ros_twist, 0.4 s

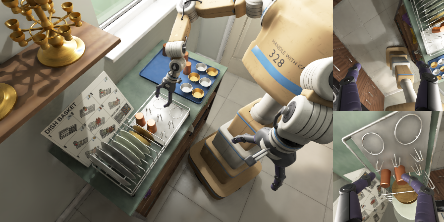R 436 -347 993, 41 2 -91, -6 100 0, 61, tips 0 -39 146, 0 38 146. L 440 171 1339, 0 0 -100, 0 -100 0, 126, tips 0 75 146, 0 -74 147. Base. Camera 728 179 1848, -28 -45 -85, -86 52 1

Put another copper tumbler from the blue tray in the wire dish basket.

right_twist: {linear: {x: -0.199, y: -0.123, z: -0.007}, angular: {x: 0.01, y: 0.10, z: 0.01}}
right_gripper: {position: 0.061}
right_thumb: {thumb_x: 0.000, thumb_y: 0.000, thumb_z: 0.000}
right_index: {index_x: 0.000, index_y: 0.000, index_z: 0.000}
left_twist: {linear: {x: 0.000, y: 0.000, z: 0.000}, angular: {x: 0.00, y: 0.00, z: 0.00}}
left_gripper: {position: 0.126}
left_thumb: {thumb_x: 0.000, thumb_y: 0.000, thumb_z: 0.000}
left_index: {index_x: 0.000, index_y: 0.000, index_z: 0.000}
cmd_vel: {linear: {x: 0.000, y: 0.000}, angular: {z: 0.000}}
